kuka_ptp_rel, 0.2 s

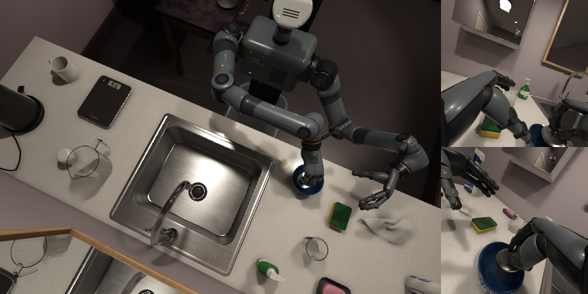R joints 106 8 -59 66 -124 70 -117, 502 324 277, 19 24 -95, 88 39 28, 8, tips 17 33 123, 24 56 124, 6 58 125, -13 52 121. L joints 18 39 55 111 86 -90 33, 488 476 329, 43 -80 -42, -89 -31 -33, 96, tips 17 13 122, 29 -106 123, 6 -107 125, -18 -107 121. Torso joints 485. Camera 782 62 1224, -24 -11 -96, -42 91 0

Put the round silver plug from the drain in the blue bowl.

R: PTP_REL {A1 -1.93, A2 0.19, A3 -2.12, A4 1.99, A5 -1.53, A6 -1.35, A7 2.17}
R: GRIP(0.4)
